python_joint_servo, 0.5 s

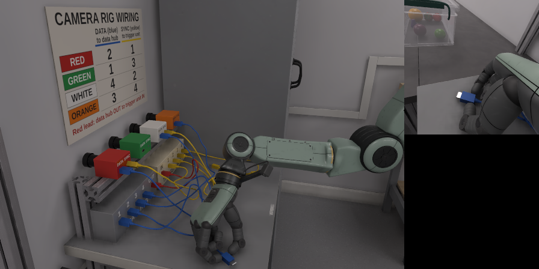R joints -34 25 71 41 -77 -29, 472 471 -2, -39 18 -90, 35 93 3, 10, tips 23 36 128, 23 76 131, 8 52 90, -13 48 80. Torso joints 631. Camera 197 963 512, 53 -77 -36, -83 -56 0
arm.servo_j([-0.597, 0.440, 1.246, 0.716, -1.340, -0.509])
arm.gripper.move(0.010)
arm.move_thumb(0.023, 0.036, 0.128)
arm.move_index(0.023, 0.076, 0.131)
arm.move_middle(0.008, 0.052, 0.090)
arm.move_ring(-0.013, 0.048, 0.080)
torso.move(0.631)

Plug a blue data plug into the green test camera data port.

arm.servo_j([-0.597, 0.440, 1.241, 0.718, -1.337, -0.512])
arm.gripper.move(0.004)
arm.move_thumb(0.023, 0.038, 0.127)
arm.move_index(0.025, 0.071, 0.129)
arm.move_middle(0.008, 0.052, 0.089)
